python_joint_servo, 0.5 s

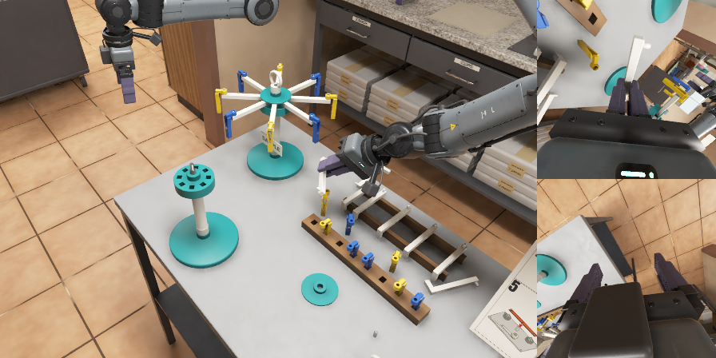R joints 29 -2 -3 75 -2 -98 6, 607 -210 1024, 9 0 -100, 0 -100 0, 94. L joints 40 72 -122 122 26 -10 -37, 236 199 949, 44 -59 -67, 62 -33 71, 11. Torso joints 698. Base. Camera 643 820 1594, -28 -68 -68, -92 39 0
right.servo_j([0.502, -0.028, -0.056, 1.301, -0.036, -1.710, 0.097])
right.gripper.move(0.094)
left.servo_j([0.695, 1.262, -2.137, 2.125, 0.454, -0.170, -0.638])
left.gripper.move(0.011)
torso.move(0.698)
base.move(0.000, 0.000, 0.000)

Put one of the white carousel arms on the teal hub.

right.servo_j([0.503, -0.027, -0.057, 1.300, -0.035, -1.710, 0.097])
left.servo_j([0.689, 1.207, -2.053, 1.867, 0.825, 0.200, -0.534])
left.gripper.move(0.000)
